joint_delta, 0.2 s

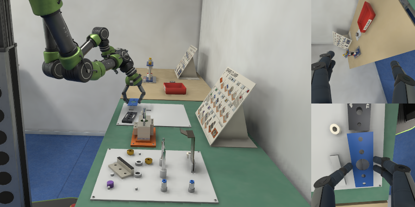R joints -50 23 75 -36 -80 -115, 487 164 857, -1 0 -100, -97 26 1, 46, tips 0 -33 145, 12 30 146, -12 30 146. L joints 35 -4 130 0 -106 0, 468 491 1025, 71 50 -50, -41 -28 -87, 126, tips 0 75 145, 12 -74 147, -12 -74 147. Torso joints 662. Base. Camera 189 -1301 1282, 27 92 -28, 96 -27 4

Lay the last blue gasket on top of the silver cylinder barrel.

R548422654521462416485t500508499i500493499m500493499 L500500499500501500500 B500500500
